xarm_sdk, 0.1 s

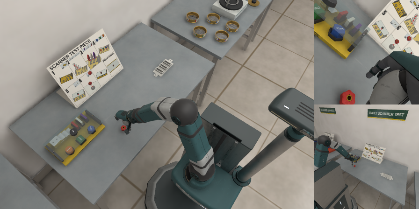R 50 -485 72, 0 0 -100, -5 -100 0, 54, tips 15 -1 125, 15 93 126, 6 44 75. Base. Camera 479 13 1301, -45 -29 -85, -61 79 5
arm.set_servo_cartesian([50.1, -485.0, 71.5, 179.9, -0.1, -3.1])
arm.set_gripper_position(478)
arm.move_thumb(15.0, -0.7, 125.1)
arm.move_index(15.3, 92.6, 125.7)
arm.move_middle(5.9, 43.9, 74.6)
base.move(0.0, 0.0, 0.0)

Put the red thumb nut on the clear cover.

arm.set_servo_cartesian([50.6, -485.1, 64.7, 179.9, 0.0, -3.1])
arm.set_gripper_position(376)
arm.move_thumb(15.0, 7.8, 124.9)
arm.move_index(15.3, 81.8, 125.6)
arm.move_middle(5.9, 43.9, 74.5)
base.move(-0.1, 0.0, 0.0)
